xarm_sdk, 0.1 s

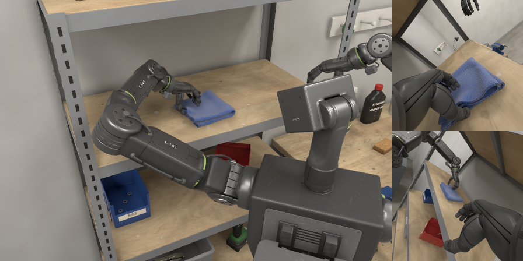R 451 26 1503, 1 21 -98, 4 98 21, 53, tips 12 6 104, 17 72 105, 3 72 105, -10 72 102, -23 74 92. L 375 430 1406, 17 -13 -98, -79 57 -22, 49, tips 13 -10 104, 17 -71 105, 4 -72 105, -10 -72 103, -22 -70 93. Camera -602 44 2010, 78 29 -55, 34 -94 -1
right.set_servo_cartesian([450.5, 26.4, 1502.7, 167.8, 0.2, 177.8])
right.set_gripper_position(558)
right.move_thumb(12.4, 6.4, 104.2)
right.move_index(17.5, 71.8, 105.1)
right.move_middle(3.1, 71.9, 105.0)
right.move_ring(-10.2, 72.1, 102.0)
right.move_little(-22.9, 74.4, 91.8)
left.set_servo_cartesian([375.4, 429.5, 1406.1, -167.5, -0.2, -126.1])
left.set_gripper_position(513)
left.move_thumb(12.7, -10.5, 104.4)
left.move_index(17.3, -71.0, 105.2)
left.move_middle(3.7, -72.3, 105.1)
left.move_ring(-10.4, -71.9, 102.5)
left.move_little(-22.3, -69.7, 93.1)

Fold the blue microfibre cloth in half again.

right.set_servo_cartesian([450.5, 25.9, 1502.7, 167.8, 0.2, 177.8])
right.move_thumb(12.5, 6.3, 104.2)
right.move_index(17.5, 71.9, 105.1)
right.move_middle(3.1, 72.5, 105.0)
right.move_ring(-10.2, 72.2, 102.0)
right.move_little(-22.6, 74.2, 91.8)
left.set_servo_cartesian([376.8, 427.9, 1391.2, -167.6, -0.1, -126.1])
left.set_gripper_position(518)
left.move_thumb(12.7, -7.5, 104.4)
left.move_index(17.3, -70.0, 105.2)
left.move_middle(3.7, -70.3, 105.1)
left.move_ring(-10.4, -71.0, 102.5)
left.move_little(-22.8, -72.4, 91.8)
